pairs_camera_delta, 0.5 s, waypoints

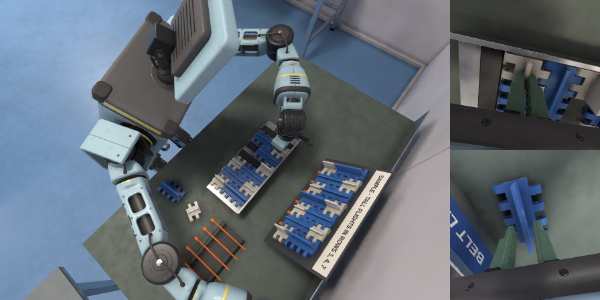R 115 518 762, 1 43 90, -65 -69 33, 24. L 219 -5 985, 1 43 90, -66 68 -32, 5. Base. Camera 962, -1 -43 -90

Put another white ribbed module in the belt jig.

R: position x=+0 y=+2 z=+4 rotation rx=-0.1 ry=-0.1 rz=-0.5 | L: position x=+0 y=+3 z=+5 grip=-5 | base forward=+0 left=+0 turn_left=+0.0
